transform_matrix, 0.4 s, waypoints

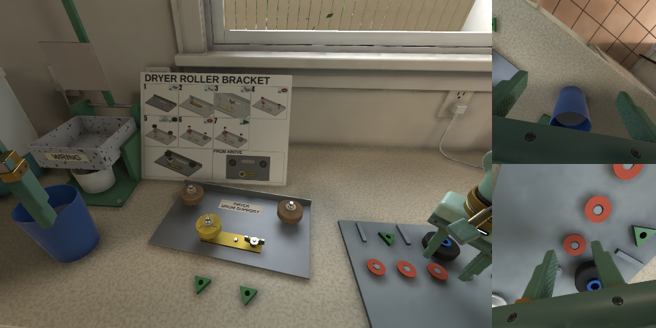R 275 -436 954, 0 0 -100, 93 36 0, 43. L 416 201 1125, 0 0 -100, 0 100 0, 110. Base. Head -18 36. Camera 173 -27 1331, 77 -25 -59, -31 -95 0
right matrix: -0.356 0.934 0.001 0.275 0.934 0.356 -0.003 -0.436 -0.003 0.000 -1.000 0.954; gripper: 0.043
left matrix: -1.000 -0.001 0.000 0.416 -0.001 1.000 0.000 0.201 0.000 0.000 -1.000 1.125; gripper: 0.110
base: 0.000 0.000 0.000
head: -0.315 0.629

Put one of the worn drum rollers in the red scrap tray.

right matrix: -0.356 0.935 0.001 0.277 0.935 0.356 -0.003 -0.436 -0.003 0.000 -1.000 0.955
left matrix: -1.000 -0.001 0.000 0.417 -0.001 1.000 0.000 0.201 0.000 0.000 -1.000 1.125
